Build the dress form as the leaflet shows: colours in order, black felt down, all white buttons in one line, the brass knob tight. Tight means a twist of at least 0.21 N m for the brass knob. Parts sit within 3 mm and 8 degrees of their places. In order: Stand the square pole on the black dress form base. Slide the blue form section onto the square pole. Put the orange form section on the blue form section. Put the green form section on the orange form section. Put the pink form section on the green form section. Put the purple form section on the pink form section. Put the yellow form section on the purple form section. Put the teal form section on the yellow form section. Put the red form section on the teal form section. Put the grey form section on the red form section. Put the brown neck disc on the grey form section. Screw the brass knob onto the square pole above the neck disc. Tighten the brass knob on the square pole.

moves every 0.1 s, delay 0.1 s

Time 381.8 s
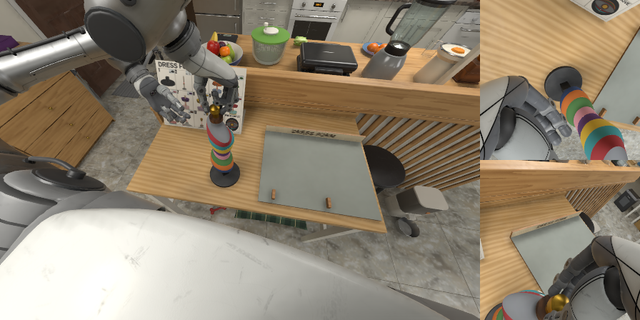C559 R482570334482598496594518529020t515533636i525567636m506571637r489544571e539476294 L453589348578510438506401491027t514476635i525432637m507434637r489457572e361548306

Rt499493499i500507500m500505500
Rt497484499i499507500m500508500
Rt497482499i498507499m500508499
Rt497481498i499508499m500508499
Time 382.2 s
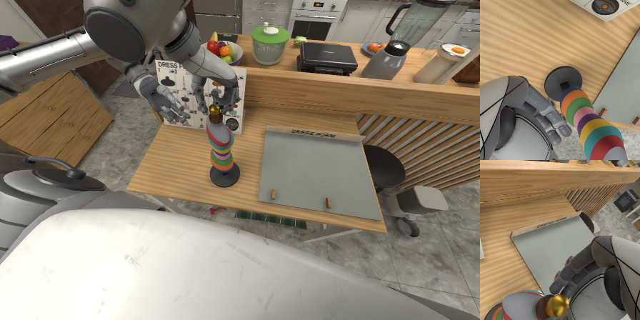C559 R482570334482598496594518530040t513520635i524574636m506578637r489544571e539476294 L453589348578510438506401491027t514476635i525432637m507434637r489457572e361548306

Rt499495499i501508500
Rt501503500m500502499
Rt501507500i501503500
Rt501506500
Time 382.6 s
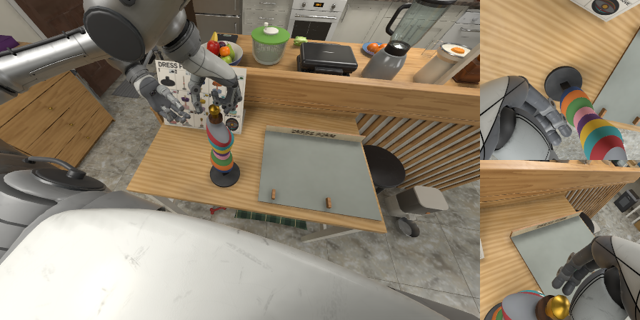C559 R482570334482598496594518530049t513516634i525581636m506581636r489544571e539476294 L453589348578510438506401492027t514476635i525432637m507434637r489457572e361548306

hold
hold
R500500498500488501500
R500500499500473501500
R500499499500460500500e522500504
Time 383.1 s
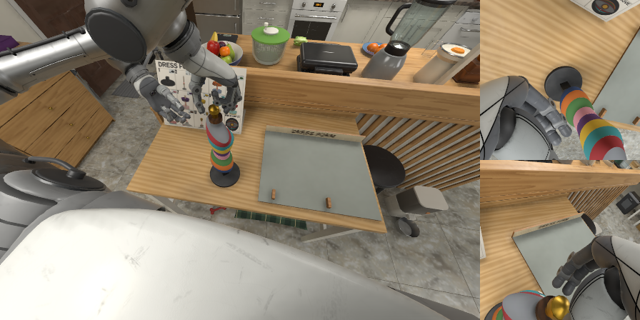C559 R481570334482598494589519541046t513519634i525582636m506581636r489544571e543476295 L453589348578510438506401491027t514476635i525432637m507434637r489457572e361548306

R499499498501451501500
R499500497501447501500
R499499497501446501500e541511510
R499499497501445502500
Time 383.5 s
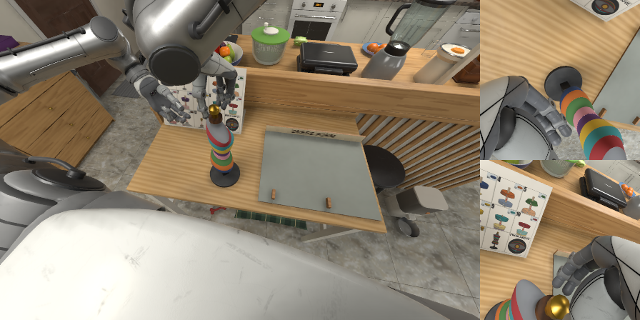C559 R481570333491598484539519590046t513520634i525582636m506581636r489544571e557478298 L453589348578510438506401491027t514476635i525432637m507434637r489457572e361548306

R499499496501445502500e543520511
R500500496501446502500e540522510
R500499495500446502500
R500499495500445501500
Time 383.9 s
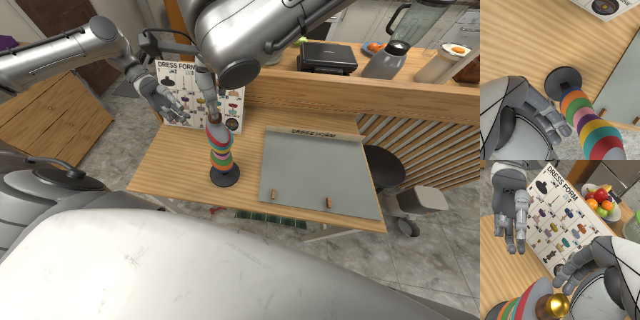C559 R481570331505598482461518590046t513520634i525582636m506581636r489544571e574487302 L453589348578510438506401491027t514476635i525432637m507434637r489457572e360548306

R501499496501445502500
R501499497501446502500
R502498497501446502500
R502498496500446501500
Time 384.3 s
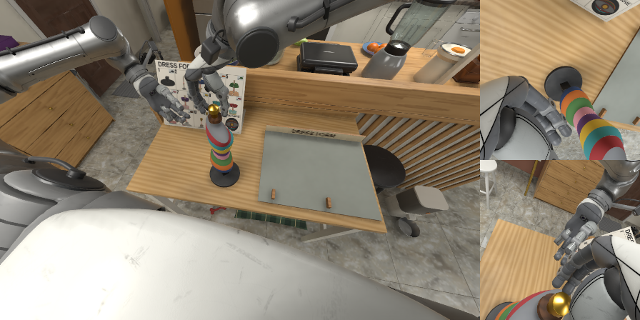C559 R481570331515599493407516533046t513520634i525582636m506581636r489544571e583500308 L453589348578510438506401491027t514476635i525432637m507434637r489457572e360548306

R502499496500446501500
R502499497500445501500e483541519
R503500497500445500500
R502499496500445500500
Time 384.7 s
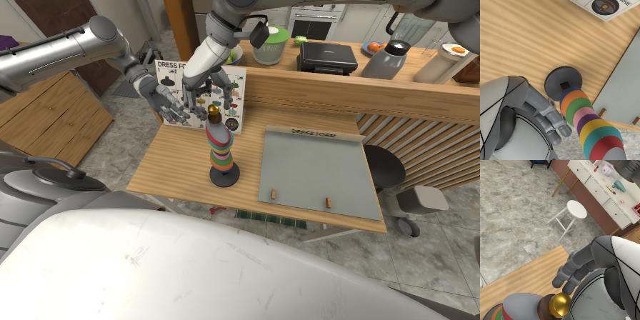C559 R483570331514599507412515455046t513520634i525582636m506581636r489544571e578517315 L453589348578510438506401491027t514476635i525432637m507434637r489457572e360548306

R502499497500446500500e463521512
R502499498501445500500
R503499498501445500500e462499504
R502500499502445499500e463475497
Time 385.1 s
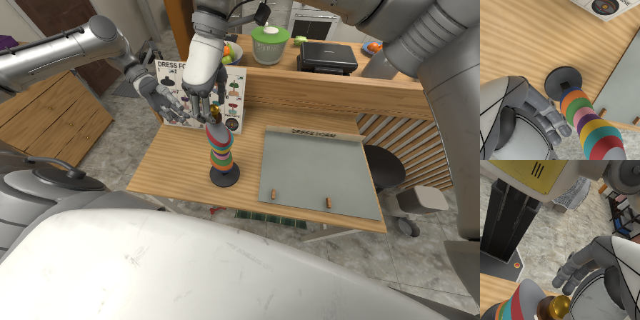C559 R483570331502599516472516405046t513520634i525582636m506581636r489544571e564523318 L453589348578510438506401491027t514476635i525432637m507434637r489457572e360548305

R502499499502446499500e463458491
R502498499502446499500e466459488
R501498499502446500500e470464487
R501498500502445500500e476470487
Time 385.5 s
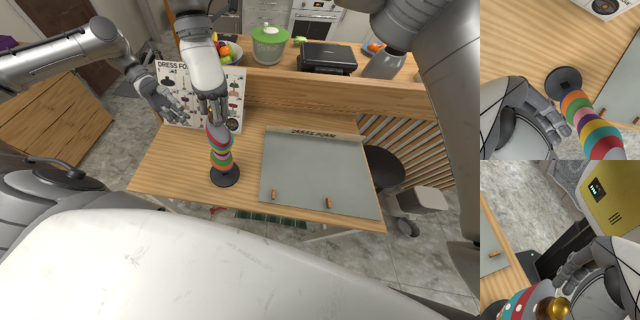C559 R484570332489598515549519415046t513520634i525582636m506581636r489544571e552506314 L453589348578510438506401492027t514476635i525432637m507434637r489457572e361548306

R501498501502447500500e484481491
R501499500502456500500
R501499499502467499500e498500500
R501500499501482499500
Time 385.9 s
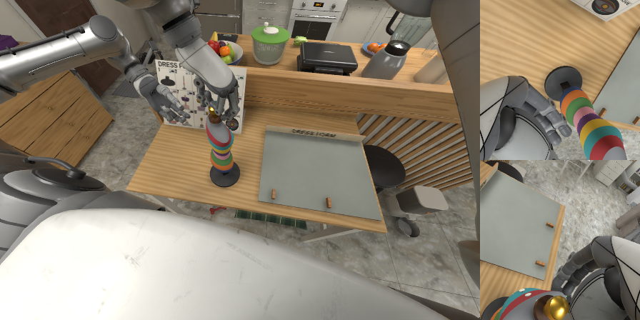C559 R483570333480598506593521468046t514520634i525582636m506581636r489544571e550502312 L453589348578510438506401491027t514476635i525432637m507434637r489457572e361548306

R500499498501494500500
hold
R500499498500500500500
hold
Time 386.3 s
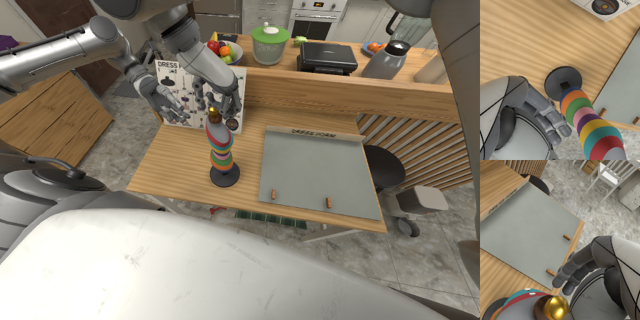C559 R483570333480598504595521478046t514520634i525582636m506581636r489544571e550502312 L453589348578510438506401492027t514476635i525432637m507434637r489457572e361548306

hold
Rt501507500i500493500m500492500
Rt503516501i502493501m501493502
Rt503516500i502493501m501493501
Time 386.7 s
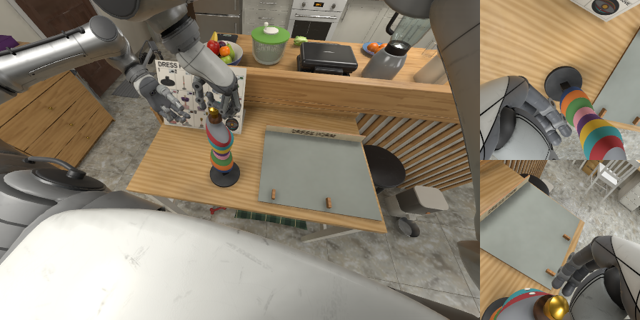C559 R483570333480598504595520478034t515526634i525577636m507576636r489544571e550502312 L453589348578510438506401491027t514476635i525432637m507434637r489457572e361548306

Rt502511500i500493500m500491500
Rt502512498i499491499m499490498
Rt503516497i498491499m499490498
Rt504520495i499491499m499489497
